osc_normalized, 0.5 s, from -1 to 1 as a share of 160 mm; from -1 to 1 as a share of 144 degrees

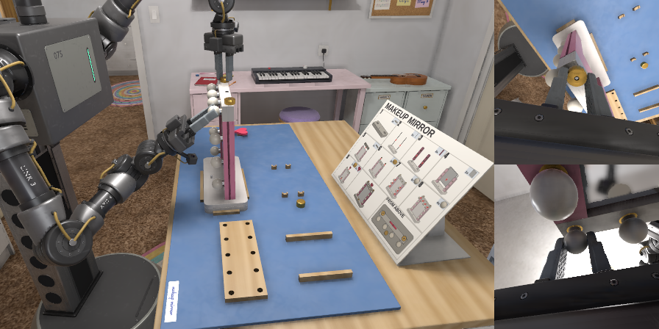R 512 -98 1097, 80 16 57, -20 98 0, 29. L 512 117 1135, 0 -1 -100, 87 -49 0, 25. Base. Camera 672 -888 1386, -8 87 -48, 100 9 0

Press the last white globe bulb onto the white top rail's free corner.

[-0.018, 0.002, -0.007, 0.001, -0.001, 0.002, 0.10, 0.003, 0.001, 0.025, 0.000, 0.000, 0.000, 0.09, 0.000, 0.000, 0.000]
